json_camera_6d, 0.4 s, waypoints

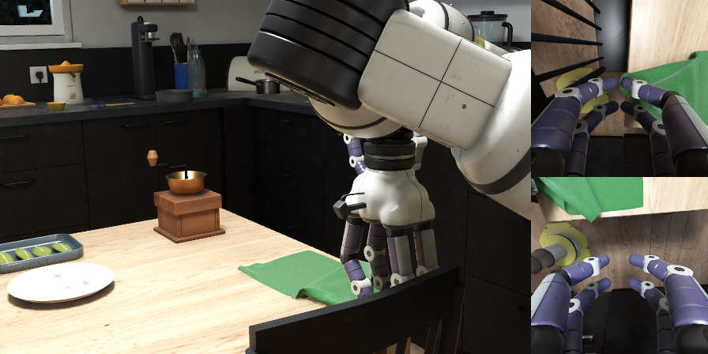R 261 -16 1462, 5 97 22, -49 -17 86, 39, tips 29 -32 234, 29 33 235, -29 33 235, -29 -33 235. L 210 213 1149, 2 98 21, -54 -16 82, 6, tips 29 16 233, 29 -16 232, -29 -13 232, -29 15 233. Camera 1232, -2 -98 -21
{"right": {"position": [0.261, -0.016, 1.462], "rotation": [-0.871, 0.149, -0.467, -0.488, -0.165, 0.857], "gripper": 0.039, "thumb": [0.029, -0.032, 0.234], "index": [0.029, 0.033, 0.235], "middle": [-0.029, 0.033, 0.235], "ring": [-0.029, -0.033, 0.235]}, "left": {"position": [0.210, 0.213, 1.149], "rotation": [-0.839, 0.133, -0.528, -0.544, -0.163, 0.823], "gripper": 0.006, "thumb": [0.029, 0.016, 0.233], "index": [0.029, -0.016, 0.232], "middle": [-0.029, -0.013, 0.232], "ring": [-0.029, 0.015, 0.233]}}

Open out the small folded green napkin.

{"right": {"position": [0.238, -0.015, 1.464], "rotation": [-0.912, 0.158, -0.379, -0.404, -0.184, 0.896], "gripper": 0.040, "thumb": [0.029, -0.032, 0.234], "index": [0.029, 0.033, 0.235], "middle": [-0.029, 0.033, 0.235], "ring": [-0.029, -0.033, 0.235]}, "left": {"position": [0.212, 0.214, 1.146], "rotation": [-0.839, 0.134, -0.527, -0.544, -0.164, 0.823], "gripper": 0.044, "thumb": [0.029, 0.035, 0.234], "index": [0.029, -0.033, 0.235], "middle": [-0.029, -0.033, 0.234], "ring": [-0.029, 0.032, 0.234]}}
